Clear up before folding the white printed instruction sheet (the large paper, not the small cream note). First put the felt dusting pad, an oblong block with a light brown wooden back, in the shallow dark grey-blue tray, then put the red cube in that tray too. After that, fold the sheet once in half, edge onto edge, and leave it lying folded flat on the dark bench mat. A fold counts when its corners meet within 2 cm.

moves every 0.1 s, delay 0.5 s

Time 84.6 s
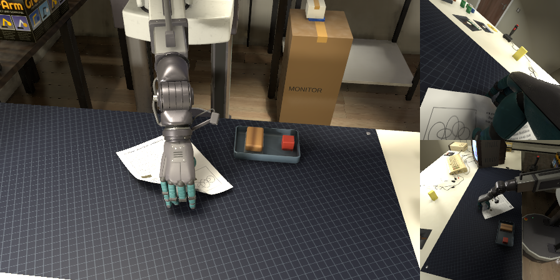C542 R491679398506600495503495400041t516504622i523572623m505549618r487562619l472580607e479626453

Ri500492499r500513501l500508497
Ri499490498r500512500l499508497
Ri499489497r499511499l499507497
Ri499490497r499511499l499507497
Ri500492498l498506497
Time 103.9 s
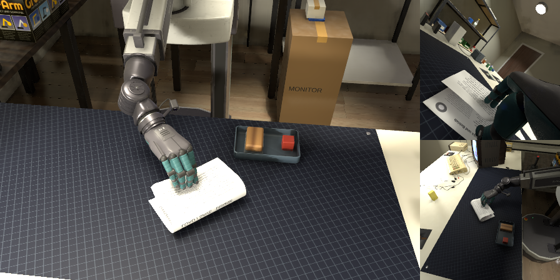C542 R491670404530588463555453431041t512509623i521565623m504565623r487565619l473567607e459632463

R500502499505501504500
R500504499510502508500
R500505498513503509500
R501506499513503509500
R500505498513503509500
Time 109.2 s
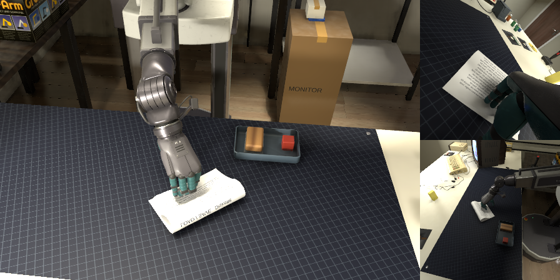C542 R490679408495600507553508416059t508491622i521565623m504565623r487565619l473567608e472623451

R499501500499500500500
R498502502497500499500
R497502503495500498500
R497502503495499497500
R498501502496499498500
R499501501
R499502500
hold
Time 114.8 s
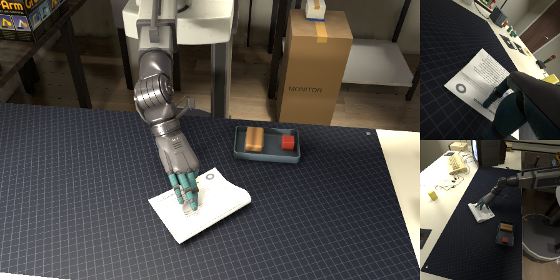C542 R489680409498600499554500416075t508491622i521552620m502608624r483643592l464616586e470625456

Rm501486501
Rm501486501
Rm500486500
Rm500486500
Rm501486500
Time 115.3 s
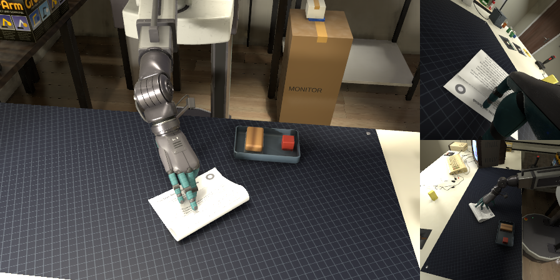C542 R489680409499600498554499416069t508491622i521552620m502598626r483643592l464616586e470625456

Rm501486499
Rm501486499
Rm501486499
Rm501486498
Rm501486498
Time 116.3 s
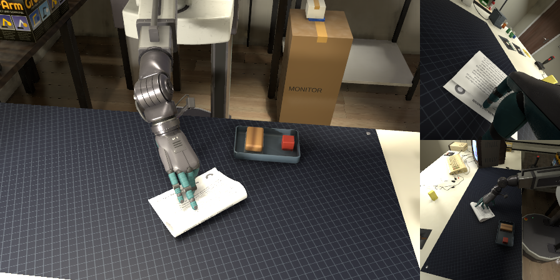C542 R489679409499600498554499416060t508491622i521552620m503578625r483643592l464616586e470625456

Rm501491499
Rm501491499
Rm501491498
hold
Rm500495499
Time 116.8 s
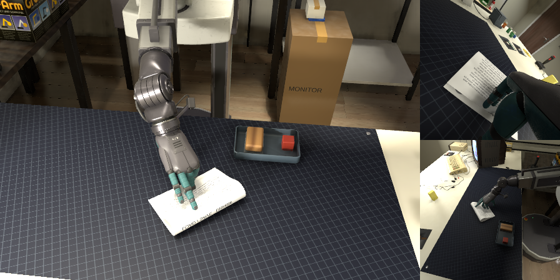C542 R489680409498600498554499416055t508491622i521552620m503570624r483643592l464616586e470625456

hold
hold
Rm500499500
hold
R500501499503500501500
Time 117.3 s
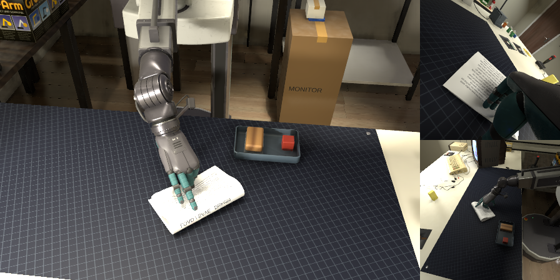C542 R489680409498600499554500416050t508491622i521552620m504559623r483643592l464616586e470625456

R500501498507501503500
R501501497510501505500
R501501496511500507500
R501501496512500507500
R501501497512500506500
R501501497512500506500
R501501496512501506500
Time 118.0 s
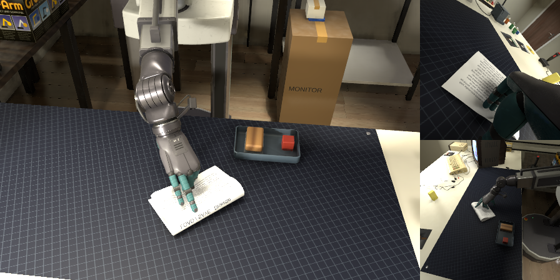C542 R489680409496600505553507416050t508491622i521552620m504558623r483643592l464616586e471624454

R501501497510501505500
R500501498505500503500
hold
hold
hold
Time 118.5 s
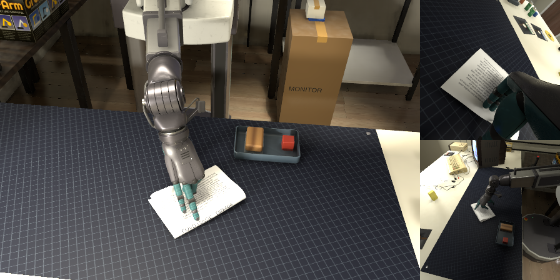C542 R490679408483595527551532420049t508491622i521552620m504557622r483643591l464616586e477620439

hold
R499503500
R499504500
hold
R499504500
hold
R499505500
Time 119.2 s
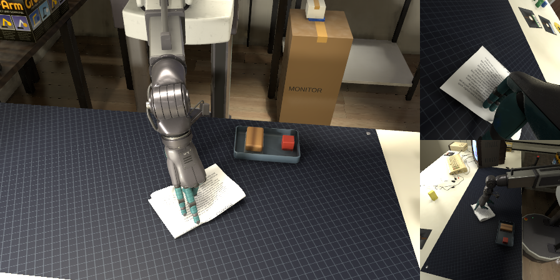C542 R490679408481593531550536421049t508491622i521552620m504557622r483643590l464616586e479619437

hold
R499504500
hold
hold
hold
hold
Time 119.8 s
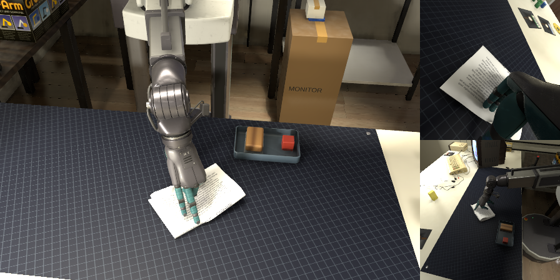C542 R490680408481594530550535421048t508491622i521552620m504556622r483643590l464616586e479620437

R502496500
R504491502
R506486502502500500500
R506485502
R503490501
R500496500
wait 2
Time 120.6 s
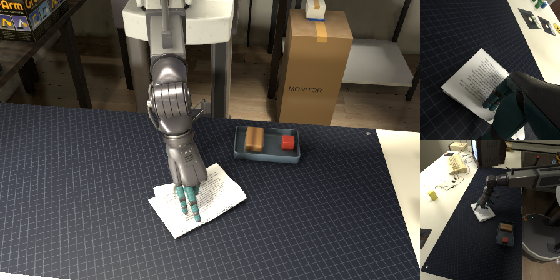C542 R491678408481593531550536421049t508491622i521552620m504558623r483643591l464616586e480618438

hold
hold
R507498505
R516496510501500500500
R523496514
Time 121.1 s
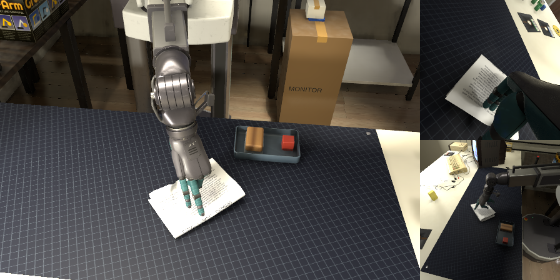C542 R493673409481593532550537422049t508491622i521552620m504558623r483643591l464616586e481615438

R526499516
R524507516
R518515512
R510517506
R503516502
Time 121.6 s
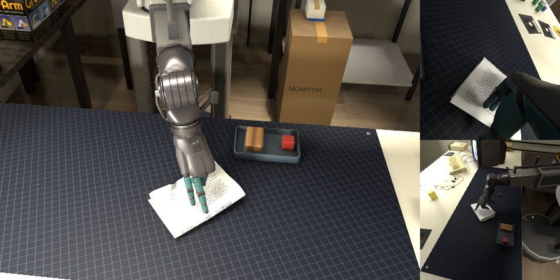C542 R496673411481593532550537422049t508491622i521552620m504558623r483643591l464616586e484614439

R500509500
R499503500
hold
hold
hold
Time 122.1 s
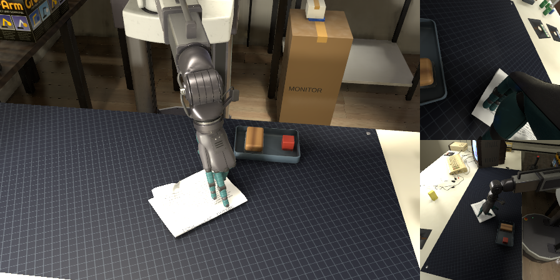C542 R507677418480593532550538422050t508491622i521552620m504558623r483643591l464616586e493617445

R499503500
R499504500
hold
R499504500
hold
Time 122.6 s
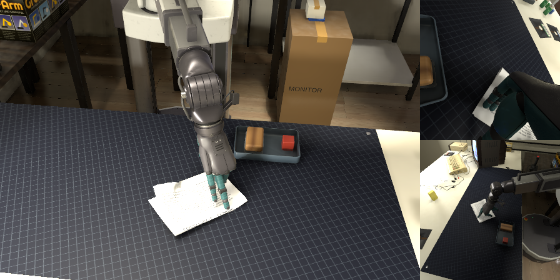C542 R507679418481593531550537421049t508491622i521552620m504558623r483643591l464616586e493619446

hold
R499505500
hold
Rr499501499
hold
R499500499500500500500r499500500
R499494499502500500500
R498486499504499501500
R491480493504499501500
R482478486r501500500
R473484480
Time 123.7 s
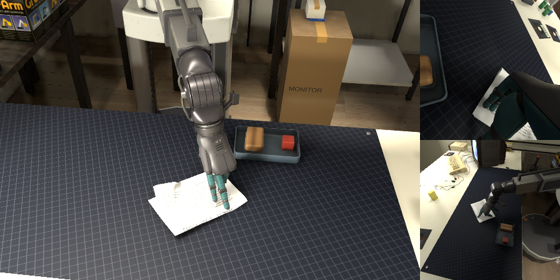C542 R507679418481593530550536421049t508491622i521552620m504557622r483643592l464616586e493620446

R467493477
R463500474
R463502474501500501500
R469509478
R477518484
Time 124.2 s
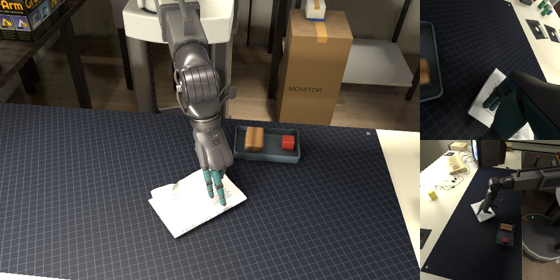C542 R504672415480592533550539422050t508491622i521552620m504558623r482643592l464616586e490613443

R485522490
R494519496
R498513500
hold
Rr499501498
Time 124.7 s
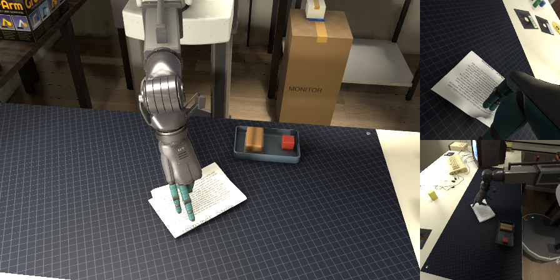C542 R485673402480592534550540423050t508491622i521552620m504558623r483643591l464616586e474615429

R500503499r498502497
Rr497503495
Rr496503495
R500504499
Rr499499501
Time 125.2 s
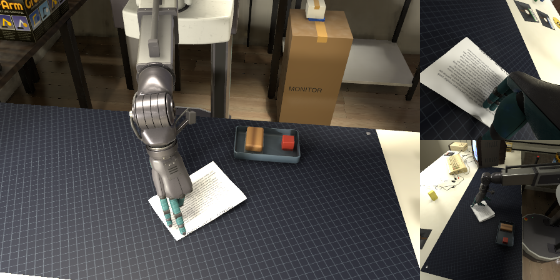C542 R483679400480592532550538422049t508491622i521552620m504558623r483644590l464616586e473619429

R500505499r499498502
Rr499498503
Rr500495506
Rr500493508
Rr499494507
Rr499491509
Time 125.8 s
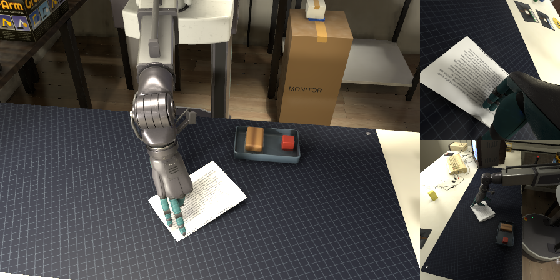C542 R483679400480593532550538422049t508491622i521552620m504557622r482644590l464616586e473620429

Rr499491510
Rr499492509
Rr499494507
Rr500494507
hold
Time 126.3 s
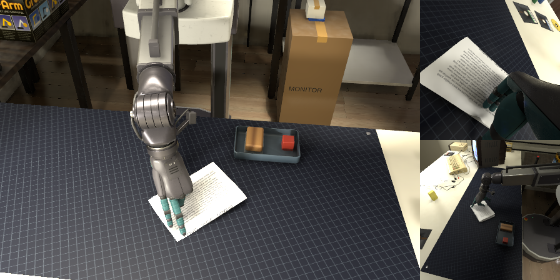C542 R483679400480593531550537422049t508491622i521552620m504556622r482643591l464616586e473620429

hold
R501496501505500501500r501493508
R504488503
R514486509r501497504
R525489515r500503497
R529497518r500504495
R526506517r500503496
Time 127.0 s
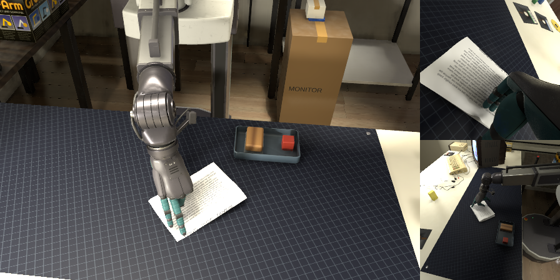C542 R483679400480593531550537422049t508491622i521552620m504557622r482642592l464616586e473620429

R516512512501500500500
R507514505
R501510501
hold
hold
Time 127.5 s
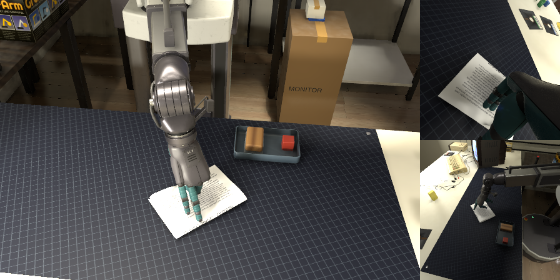C542 R495675408479592534550540423049t508491622i521552620m504558623r482640594l464616586e483616435

Rr502500501
Rr503499501
R500504499504500501500r504499501
R500505499
hold
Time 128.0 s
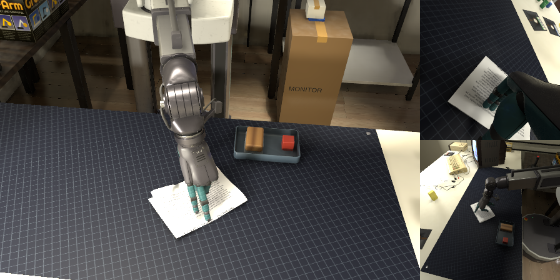C542 R496679409480592532550538422050t508491622i521552620m504558623r482642592l464616586e485619437

Rr503498503
Rr503497505
R500505500r502497505
hold
Rr501499501
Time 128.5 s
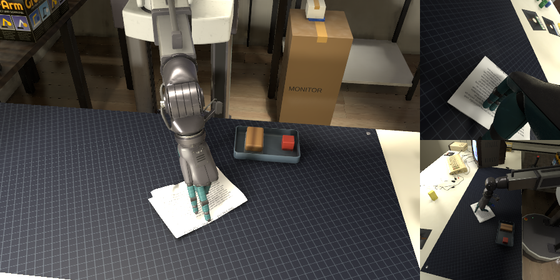C542 R497679409480592532549538421050t508491622i521552620m504558623r483641592l464616586e485619437

Rr501503496
Rr501503495
Rr501503495
R501499499r501503495
R502492499504498500500
R502483500r500499502
R502477501501499499500r500497504
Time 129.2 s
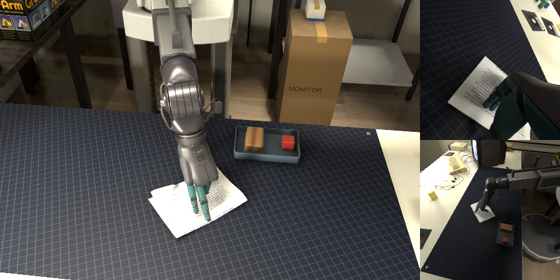C542 R497679409480593532549538421050t508491622i521552620m504558623r482642592l464616586e485619438

R503478501r500497504
R503481501r500498502
R501488501
hold
hold
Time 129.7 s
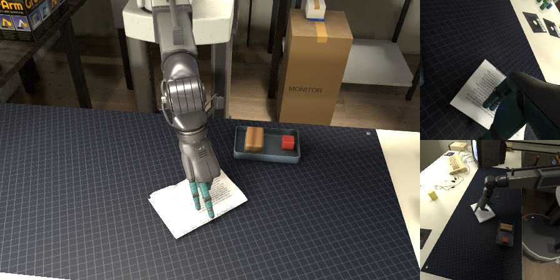C542 R498674410479592534550540423050t508491622i521552620m504558623r483644589l464616586e486616437

hold
hold
hold
R490503498496499498500
R480507497491499497500
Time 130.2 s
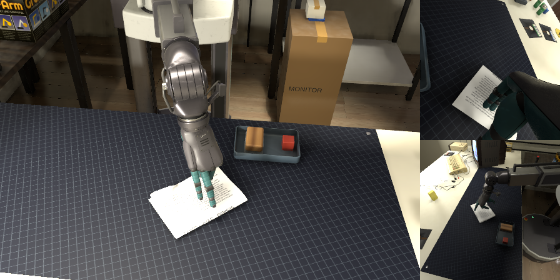C542 R499667410480592534550540423050t508491622i521552620m504558623r483641592l464616586e486609437

R471510497488500495500
R469513498487500494500
R471518498488500495500
R476522498490500496500
R486521499494500498500
R495518500
R499510500
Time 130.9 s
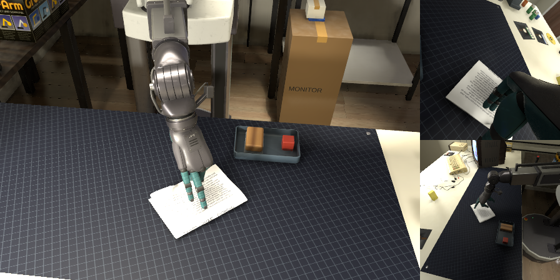C542 R492670409483596524552529420050t508491622i521552620m504558623r483641592l464616586e479612442

hold
hold
hold
R498505501
hold
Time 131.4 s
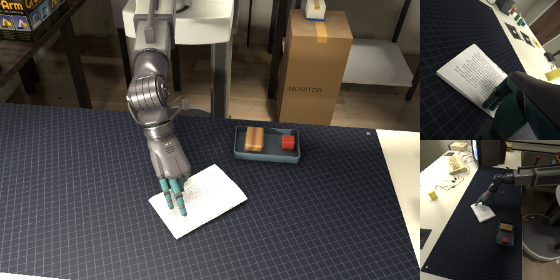C542 R483680407489599510554514417049t508491622i521552620m504556622r483641592l464616586e468622448

hold
hold
R498506501501500500500
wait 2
R499493500503500500500
R500484501504500501500
R506475504505501501500
R514471509506501501500
R524478514506501501500
R531489518506501501500
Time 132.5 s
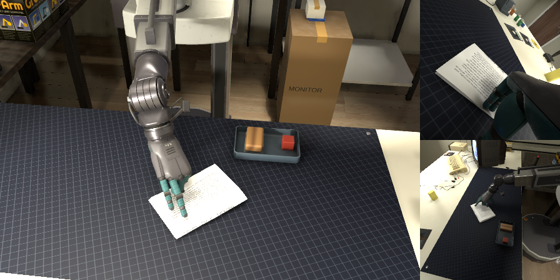C542 R483680408489599509554514417049t508491622i521552620m504557622r483641592l464616586e468622448

R529496517505501501500
R522498513504500501500
R512499508
hold
hold
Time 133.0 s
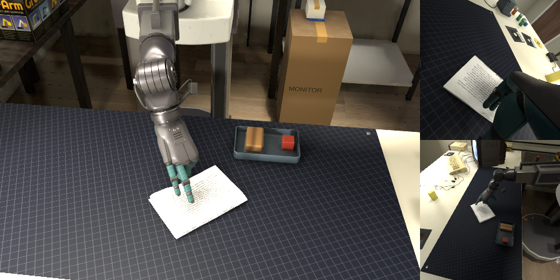C542 R489669412488598517553521418050t508491622i521552620m504558623r483641592l464616586e474612449

hold
R496491503499502499500t506519500i500530503m500522500r504454527l506480515
R493482507498504498500t507517500i500535503m500528500r505449527l508473518
R491474511497505498500t505509500i500530501m500524500r503465517l507479513
R490470513496506498500t502496499i500518498m500517499r501489503l503495503
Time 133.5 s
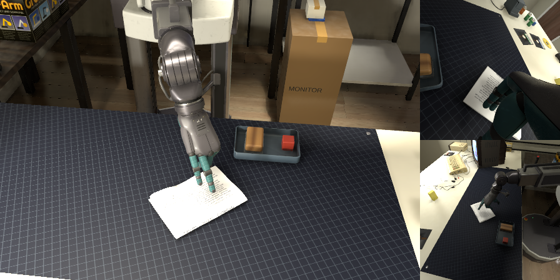C542 R499667418486596523552527419050t508491622i521552620m504558623r483641592l464616586e483610452

R490469514495506498500t500491500i500513498m500515500r500503501l500505498
R490471513496505498500t500489499i500512497m500514499l500508496
R492476511497504498500t500489500i500510497m500512500r500506501l500507496
R494482508498504498500
R496490504499502499500
